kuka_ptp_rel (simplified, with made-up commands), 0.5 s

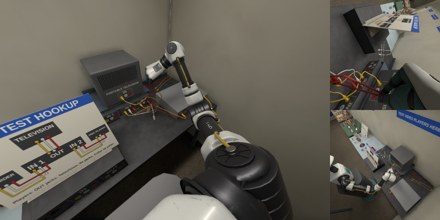R joints 48 38 91 78 -102 -83, 567 -345 301, 54 3 -84, -6 100 0, 0, tips 15 43 125, 17 52 126, 7 45 63, -10 43 56, -22 42 51. Torso joints 366. Base. Head -38 45. Camera 68 -56 668, 53 -43 -73, -62 -79 1

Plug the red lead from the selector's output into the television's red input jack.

; hold
